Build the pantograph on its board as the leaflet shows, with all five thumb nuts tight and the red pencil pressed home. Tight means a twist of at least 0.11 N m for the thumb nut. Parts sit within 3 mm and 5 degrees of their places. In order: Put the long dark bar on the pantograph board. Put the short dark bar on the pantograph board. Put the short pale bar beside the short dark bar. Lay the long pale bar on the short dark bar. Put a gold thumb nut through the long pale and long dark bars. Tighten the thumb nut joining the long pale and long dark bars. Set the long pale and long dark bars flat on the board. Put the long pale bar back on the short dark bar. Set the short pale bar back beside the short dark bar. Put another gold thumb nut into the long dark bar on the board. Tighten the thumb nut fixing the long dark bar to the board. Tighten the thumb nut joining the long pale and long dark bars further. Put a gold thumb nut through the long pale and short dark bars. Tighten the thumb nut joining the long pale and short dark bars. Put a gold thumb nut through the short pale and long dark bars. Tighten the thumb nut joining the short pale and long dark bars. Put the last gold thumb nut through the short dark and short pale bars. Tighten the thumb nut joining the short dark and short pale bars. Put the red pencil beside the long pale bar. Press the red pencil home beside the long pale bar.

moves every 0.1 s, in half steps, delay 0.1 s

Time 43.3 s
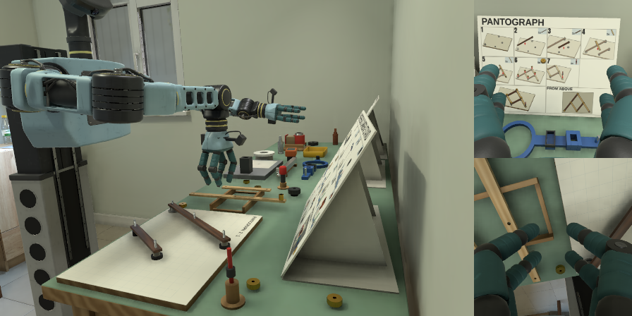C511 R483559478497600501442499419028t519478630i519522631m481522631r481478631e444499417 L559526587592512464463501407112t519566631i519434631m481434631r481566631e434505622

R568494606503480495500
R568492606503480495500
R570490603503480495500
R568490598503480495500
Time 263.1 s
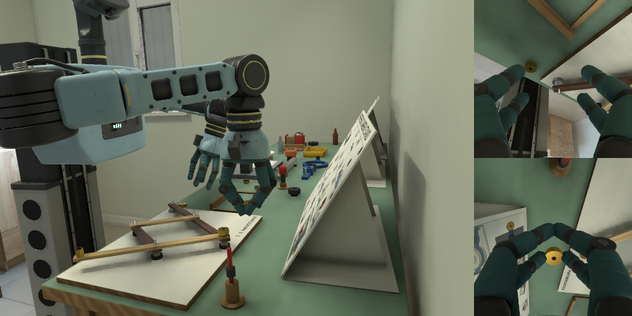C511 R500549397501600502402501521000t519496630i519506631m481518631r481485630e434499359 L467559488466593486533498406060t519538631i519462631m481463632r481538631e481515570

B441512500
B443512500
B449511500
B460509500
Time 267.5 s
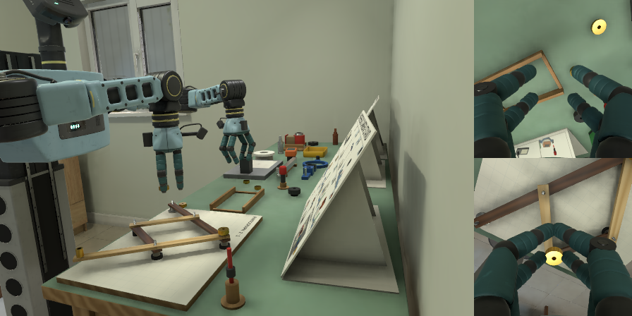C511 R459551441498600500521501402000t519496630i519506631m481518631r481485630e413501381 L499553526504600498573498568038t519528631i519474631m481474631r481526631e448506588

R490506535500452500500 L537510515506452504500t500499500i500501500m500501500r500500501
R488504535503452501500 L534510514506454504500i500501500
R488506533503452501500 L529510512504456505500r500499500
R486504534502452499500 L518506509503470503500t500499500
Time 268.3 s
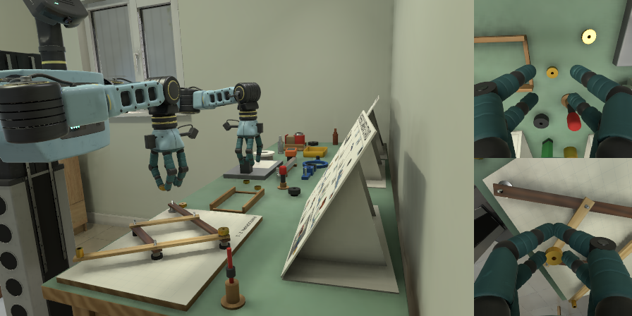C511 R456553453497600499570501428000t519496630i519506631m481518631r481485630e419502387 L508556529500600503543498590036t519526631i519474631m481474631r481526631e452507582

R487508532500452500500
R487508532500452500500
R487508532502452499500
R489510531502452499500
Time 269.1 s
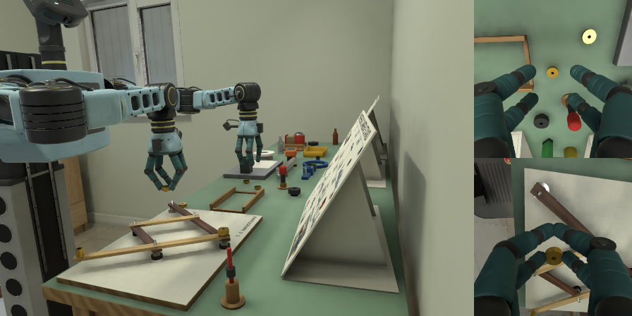C511 R453556463498600498597501477000t519496630i519506631m481518631r481485630e424504393 L508556529500600503543498590036t519526631i519474631m481474631r481526631e452507582

R490510526500456500500
R493506517500468500500
hold
R496500501
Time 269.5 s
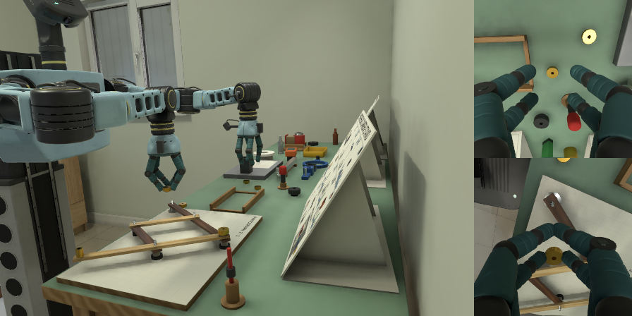C511 R452558468499600497600501501000t519496630i519506631m481518631r481485630e426504396 L508556529500600502543498590036t519526631i519474631m481474631r481526631e452507582

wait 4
R497500499
hold
hold
R496502506500484500500
R494506515500470500500
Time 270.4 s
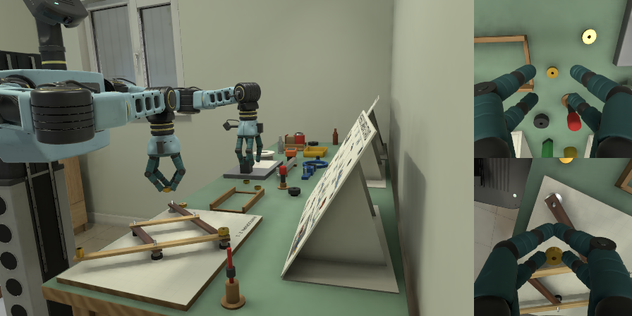C511 R452558468499600497600501502000t519496630i519506631m481518631r481485630e426504396 L508556529500600502543498590036t519526631i519474631m481474631r481526631e452507582

R493510523500456500500
R492510526500454500500
R491512524500452500500
R490512520502452499500
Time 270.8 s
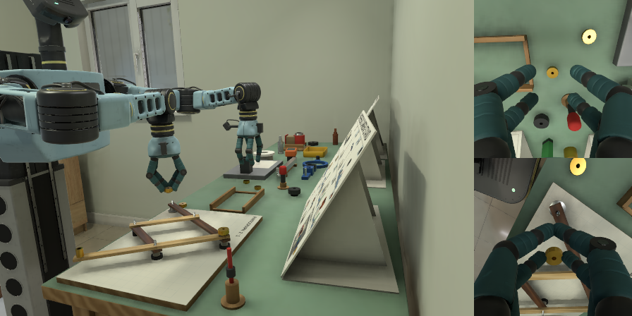C511 R452560470499600497598502519000t519496630i519506631m481518631r481485630e427505399 L508556529500600502543498590036t519526631i519474631m481474631r481526631e452507582

R491514518502452499500
R490514516502452499500
R491514518500452500500
R491512518500452500500
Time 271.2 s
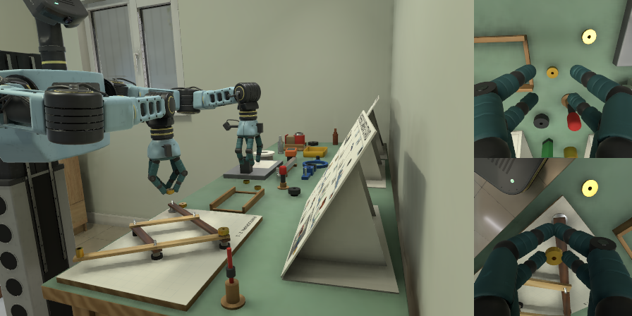C511 R450562475500600497588501548000t519496630i519506631m481518631r481485630e428506401 L508556529500600502543498590036t519526631i519474631m481474631r481526631e452507582

R493512517500452500500
R492514515500456500500
R495510510500468500500
hold
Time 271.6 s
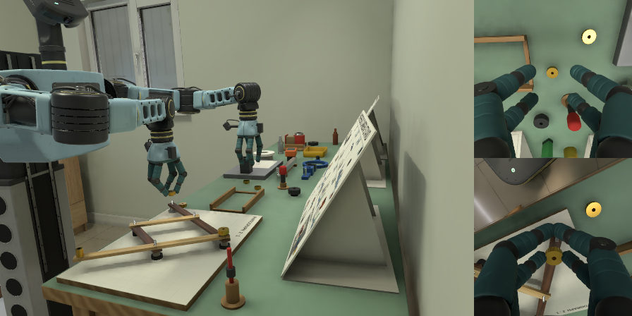C511 R449565478500600497571502571000t519496630i519506631m481518631r481485630e429506404 L508556529500600502543498590036t519526631i519474631m481474631r481526631e452507582

hold
hold
hold
R497502499500494500500
R496506499499488498500
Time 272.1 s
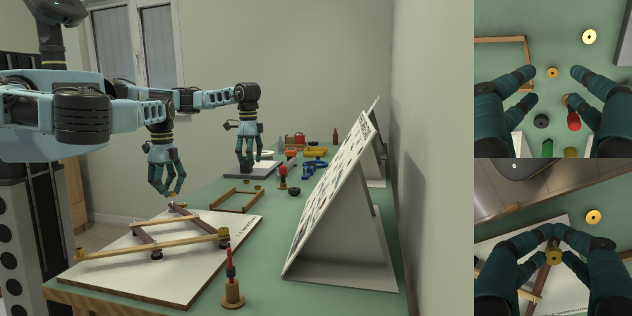C511 R449565479501600497565502576000t519496630i519506631m481518631r481485630e430507405 L508556529500600502543498590036t519526631i519474631m481474631r481526631e452507582

R496508499499482498500
R495510497501480497500
R495510497502480499500
R495510497500482500500
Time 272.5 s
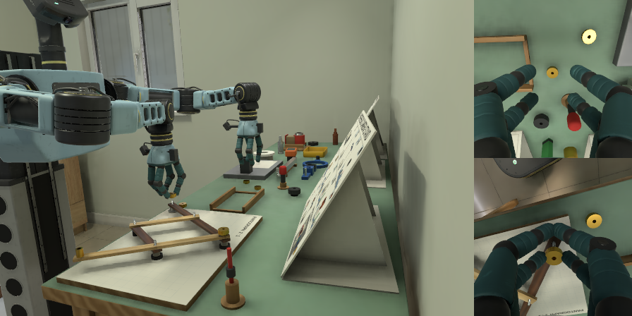C511 R449566479501600497560502580000t519496630i519506631m481518631r481485630e430507405 L508556529500600502543498590036t519526631i519474631m481474631r481526631e452507582

R497508497500482500500
R497508497500482500500
hold
hold
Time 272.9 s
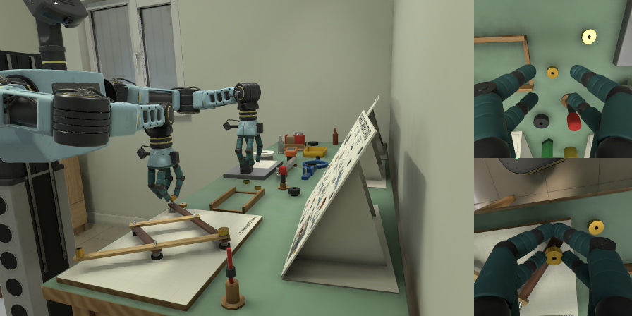C511 R448568479502600498550501587000t519496630i519506631m481518631r481485630e429507404 L508556529500600502543498590036t519526631i519474631m481474631r481526631e452507582

hold
hold
R498500501
R498502501
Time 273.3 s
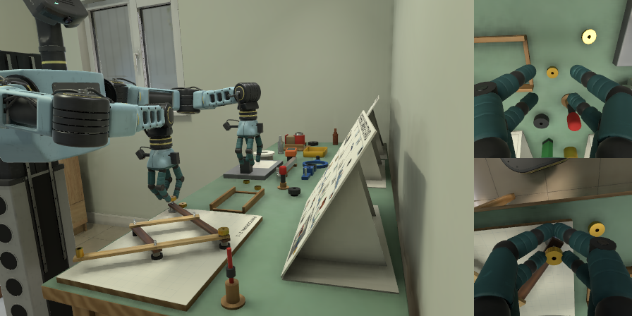C511 R448569479502600498547501588000t519496630i519506631m481518631r481485630e429508404 L508556529500600502543498590036t519526631i519474631m481474631r481526631e452507582

hold
R497502499
R497502499
hold
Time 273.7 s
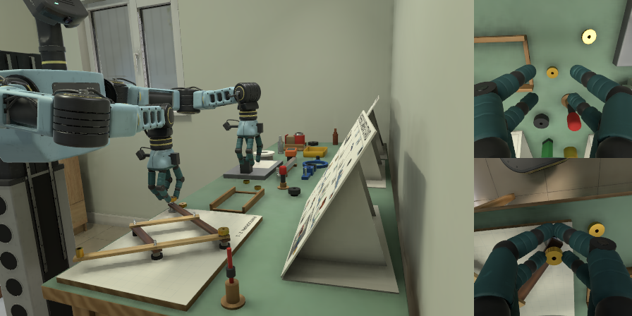C511 R448569479502600498547501588000t519496630i519506631m481518631r481485630e429508404 L508556529500600502543498590036t519526631i519474631m481474631r481526631e452507582

R497502499
hold
hold
hold
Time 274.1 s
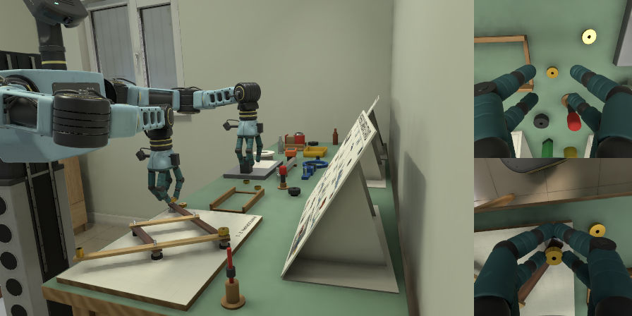C511 R448570479502600498547501588000t519496630i519506631m481518631r481485630e429508404 L508556529500600502543498590036t519526631i519474631m481474631r481526631e452507582

R499500496
R501500496
R501502496
R499502498
R499504498
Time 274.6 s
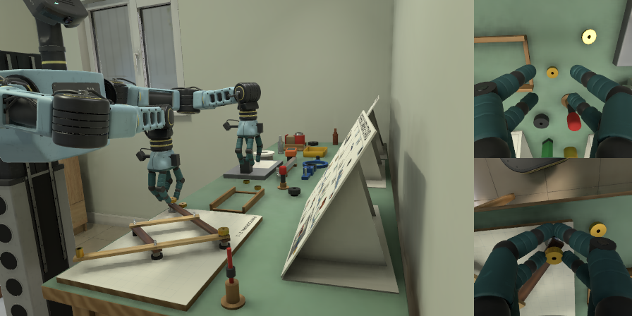C511 R449570478502600498547501588000t519496630i519506631m481518631r481485630e429508404 L508556529500600502543498590036t519526631i519474631m481474631r481526631e452507582

Rr500513495
hold
hold
R497500499
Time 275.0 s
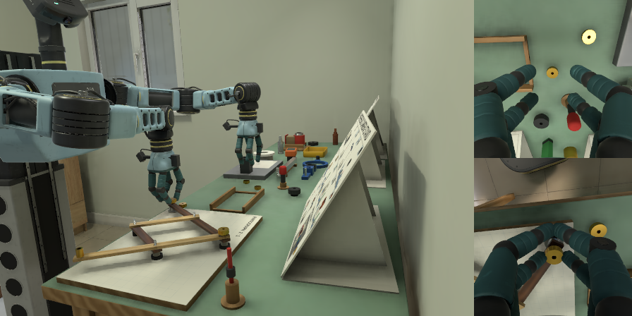C511 R449570479502600498547501588000t519496630i519506631m481518631r481485630e429508404 L508556529500600502543498590036t519526631i519474631m481474631r481526631e452507582

R497500499500502500500
R499500503500514500500
R499500504500530500500
R502500506500542500500
R502500506500548500500
